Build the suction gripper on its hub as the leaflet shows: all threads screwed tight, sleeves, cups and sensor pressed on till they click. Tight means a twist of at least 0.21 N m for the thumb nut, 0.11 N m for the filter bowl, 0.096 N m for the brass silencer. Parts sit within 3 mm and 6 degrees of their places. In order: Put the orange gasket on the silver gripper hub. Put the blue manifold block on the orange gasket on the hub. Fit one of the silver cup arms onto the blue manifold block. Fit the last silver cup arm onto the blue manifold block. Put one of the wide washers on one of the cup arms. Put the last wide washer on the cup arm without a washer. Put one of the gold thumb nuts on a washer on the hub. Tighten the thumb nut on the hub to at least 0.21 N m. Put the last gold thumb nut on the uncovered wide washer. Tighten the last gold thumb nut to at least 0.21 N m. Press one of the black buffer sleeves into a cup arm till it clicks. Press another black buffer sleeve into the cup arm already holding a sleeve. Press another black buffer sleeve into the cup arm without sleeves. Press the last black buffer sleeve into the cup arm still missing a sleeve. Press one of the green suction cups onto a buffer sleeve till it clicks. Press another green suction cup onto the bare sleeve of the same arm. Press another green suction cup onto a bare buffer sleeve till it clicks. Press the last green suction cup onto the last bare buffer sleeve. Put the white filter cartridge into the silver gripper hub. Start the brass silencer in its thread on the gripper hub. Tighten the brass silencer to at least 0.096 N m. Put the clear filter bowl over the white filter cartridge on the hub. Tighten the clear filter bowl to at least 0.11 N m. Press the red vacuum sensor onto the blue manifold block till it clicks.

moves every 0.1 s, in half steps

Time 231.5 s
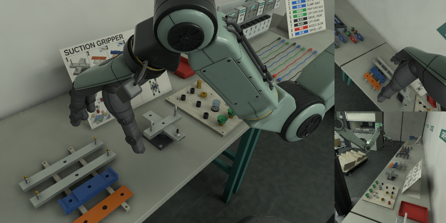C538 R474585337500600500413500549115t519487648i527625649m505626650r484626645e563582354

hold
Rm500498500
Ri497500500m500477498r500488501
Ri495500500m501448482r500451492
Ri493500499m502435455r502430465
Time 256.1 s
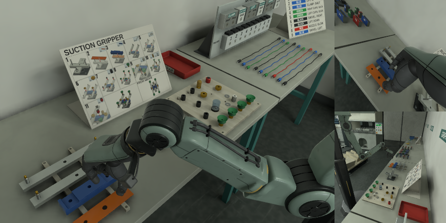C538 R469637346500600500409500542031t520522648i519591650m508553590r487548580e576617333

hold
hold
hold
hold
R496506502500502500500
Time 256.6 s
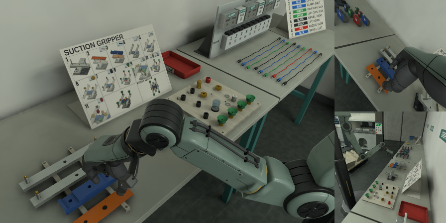C538 R469638346500600500409500542031t520522648i519591650m508553590r487548580e576617333

R493514504501506502500
R489536506502514504500
R489558508503524505500
R487570509504530507500
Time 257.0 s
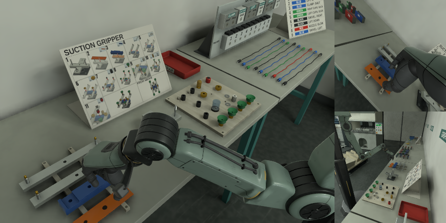C538 R467645347498600501414498551031t520521648i519591650m508553590r487548580e577618332

R489570508504530507500
R489566506506528506500
R491558505505522504500
R495542503502514504500
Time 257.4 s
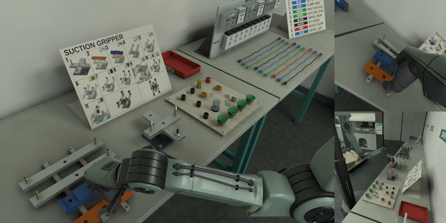C538 R464660349495600505426493567031t520521648i519591650m508553590r487548580e577618331

R498526501
R500514500501502502500
hold
hold
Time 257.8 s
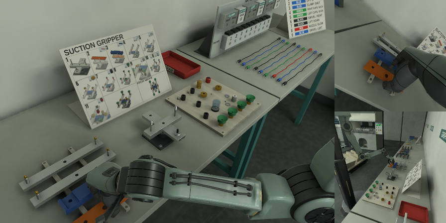C538 R464663349494600505429492570031t520521648i519591650m508553590r487548580e578618330

hold
R502510499
R502518499
R500520500
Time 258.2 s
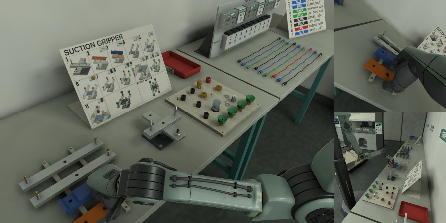C538 R464666349494600505429492570031t520521648i519591650m508553590r487548580e578618330

R500518500501498502500t500502500i500499500
R500512500t500506500i500495500
R500504500500502500500t500509500i500492500
R500500500t500511500i501490500
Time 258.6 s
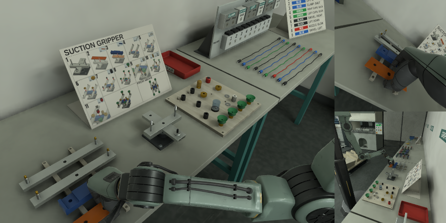C538 R464668349494600506429492569025t520526649i520587650m508552590r487548580e578618330

Rt500501500i500498500
Rt501505499i501494499m500500497r500500497
Rt501510497i501489497m500499496r500500496
R500498500t501511497
R502480504t501514497i502487497m500500496r500500496
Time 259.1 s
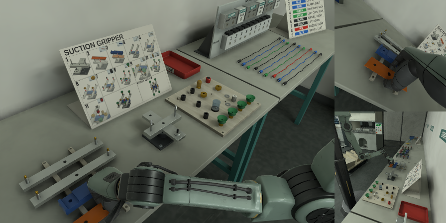C538 R464668349494600506429492570022t520527648i520585650m508552586r487548576e578618330

R507460512m500500496
R519444535m500500496r500500497
R530438561i501488498m500500496r500501497
R540444579t500505500i500496500m500500496r500501497
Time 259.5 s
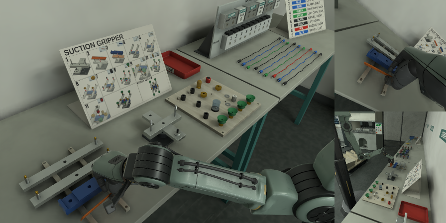C538 R467659355494600506429491570005t521539646i522574647m508552582r487548573e581619332

R541452585t500503500i500497500m500500496r500501497
R527474554t499490503i499508503m500501500r500500499
R508492516t499492503i499506503m500501511r500499509
Rt499493502i499505502
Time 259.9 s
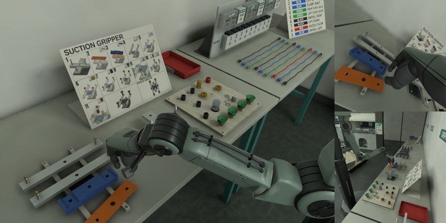C538 R474650369494600505429492570008t520537648i521576649m508552579r487549570e584619335

R499500498500500500500
R498498492
R494494480500498500500t500501500
R487506459500490500500t500497500i500503500
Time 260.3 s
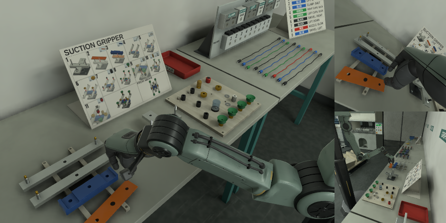C538 R473650367494600505428492569012t520534649i521578650m508553589r487548579e583619334

R479528436500482500500t500493500i499507500
R478548434502480499500t500490500i499510500
R483556448502482499500t500490500i499510500
R491548471500486500500t500493500
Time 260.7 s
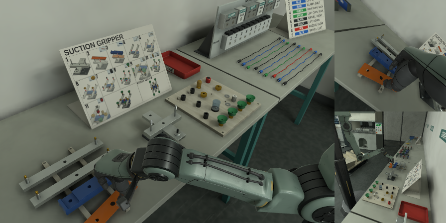C538 R469659353494600506419492559026t520525649i520588650m508553589r487548579e584620332

R499534489
R501518497498498501500
R500508500
hold
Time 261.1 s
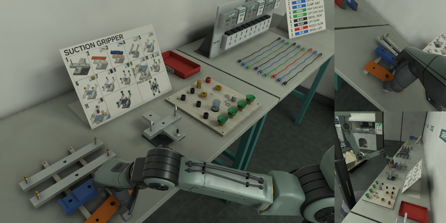C538 R468664352494600505418492556031t519521649i520591650m508553589r487548579e585620332

hold
R500506500498498501500
R502514499
R503520501500498500500
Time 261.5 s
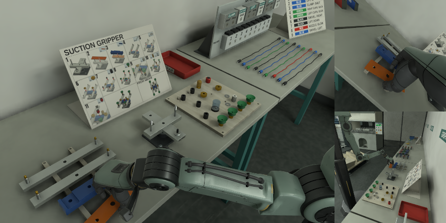C538 R468665352493600504417492555031t519521649i520591650m508553589r487548579e585620332

R500518500t500503500i500497500
R500512500t500507500i500494500
Rt500510500i500491500
Rt500510500i500494500
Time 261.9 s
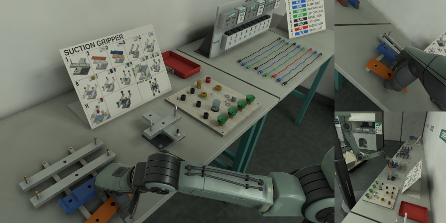C538 R469668352493600504417492555024t520526649i520587650m508553589r487548579e586620332

Rt500501499i500497499
Rt500505498i501492498m500500498r500500498
Rt501510497i502486497m500500496r500500496
R500498500t501513497
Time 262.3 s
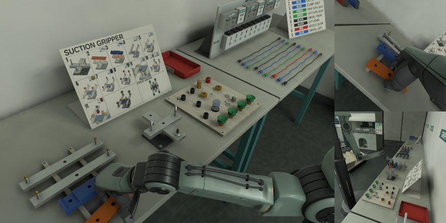C538 R469668352493600504417492555024t519526648i520585650m508553588r487548578e586620332

R501480502t501513498m500500496r500500496
R503460510500502500500m500500496r500500497
R513442529m500500496r500500497
R523432551500504500500i502487498m500500496r500501497
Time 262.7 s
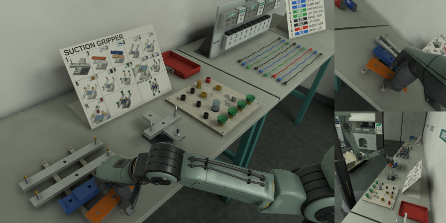C538 R470660355493600504417492556023t519527648i520585650m508553582r487548573e586620333

R531436570500506500500
R536446580499506498500m500500496r500501497
R540456587499506498500
R540462592500508500500m500500497r500501497
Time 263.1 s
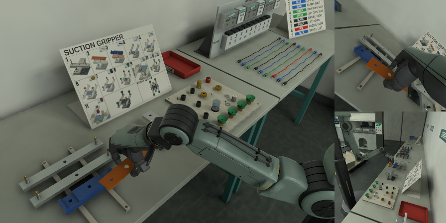C538 R478648372493600504420492559023t519527648i520585650m508553578r487550570e588620336

R540468592502508499500
R541472594501508497500
R542476595502506499500m500501499r499501499
R542478595502506499500
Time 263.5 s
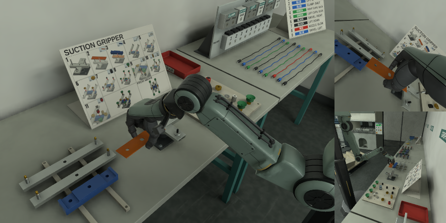C538 R486642390494600504423492563023t519527648i520585650m508553576r487550568e588620340

R544484595502508499500
R542488595500508500500
R540494592500506500500
R538498584502506499500
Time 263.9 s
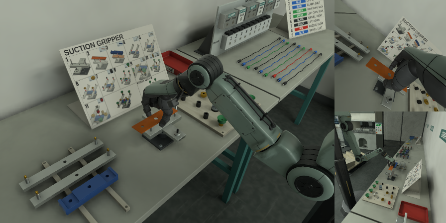C538 R496639414494600504426493567023t519527648i520585650m508554576r486551567e587619347

R532506569
R524514553
R514516531502502499500
R507516512
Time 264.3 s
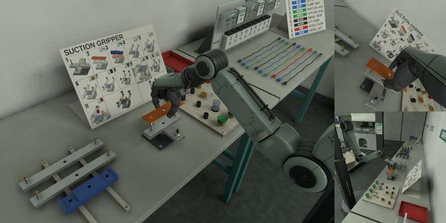C538 R502641426494600505427493568023t519527648i520585650m508554576r486551567e587618351

R502512504
hold
R500502500
hold
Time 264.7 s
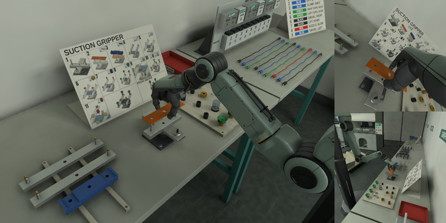C538 R502643426494600505428492569023t519527648i520585650m508554576r486551567e588619350

hold
hold
R500502500504502500500
R500504500508502502500
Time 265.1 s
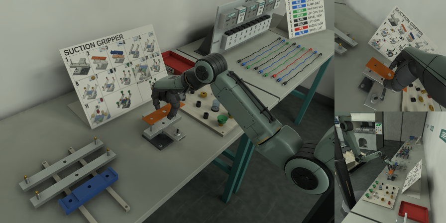C538 R502643427494600507428491569023t519527648i520585650m508554576r486551567e588619350

R501504497508502502500
R501506497
R499512498t502512498
R500520500
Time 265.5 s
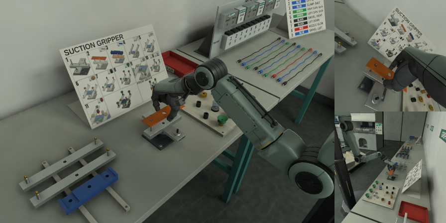C538 R502645426494599510429488569023t520527648i520585650m508554576r486551567e590619348

R500532500
R500540500
R500538500
R501530497t501509499i502486497
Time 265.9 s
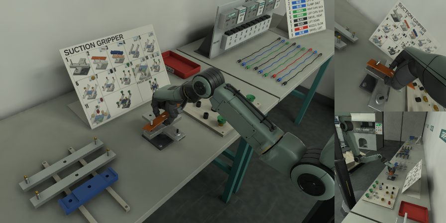C538 R501653427494599510429488569009t521538647i521578649m508554576r486551567e591620347

R504518495t499506499i501489497
R504510495t499504499i501492498
Rt499504499i501491498
R502510499t500504499
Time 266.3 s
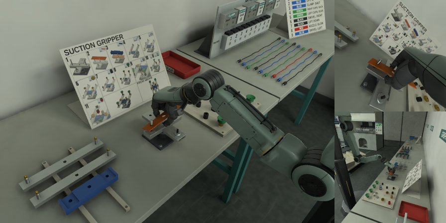C538 R501654427494599510429488569008t521539647i521578649m508554576r486551567e591620346

Rt500504499
R500500500
hold
Rt500506499i502489498
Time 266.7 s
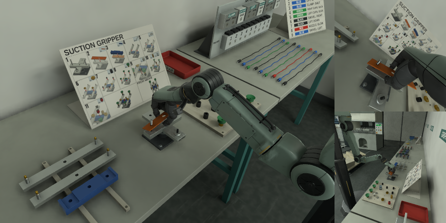C538 R501653427494599510429489569008t521539647i521577649m508554576r486551567e591620347

hold
hold
R501500497
R502498499t500503500i501495499
